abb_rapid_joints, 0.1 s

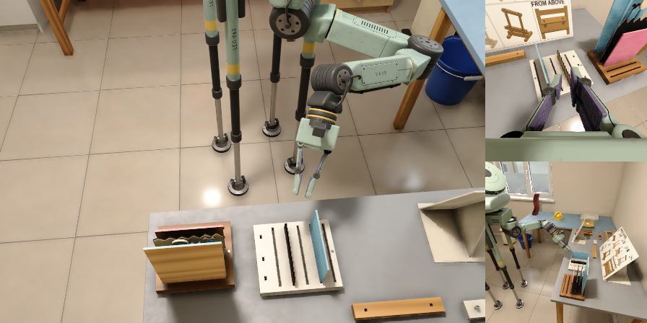R joints -55 79 75 136 123 66 -46, 708 -186 139, 64 -52 -57, -60 -80 5, 15. Torso joints 555. Base. Camera 1125 -472 924, -55 19 -81, 35 94 -1
MoveAbsJ [-54.7,79.2,74.7,135.8,122.8,66.1,-46.3], vmax, fine, tool0;
g_MoveTo 15.0;
Set_torso [555.2];
Set_base [0.0,0.0,0.0];

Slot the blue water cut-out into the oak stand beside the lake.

MoveAbsJ [-55.2,77.8,77.5,138.4,131.9,72.3,-56.0], vmax, fine, tool0;
Set_base [0.1,0.0,0.0];
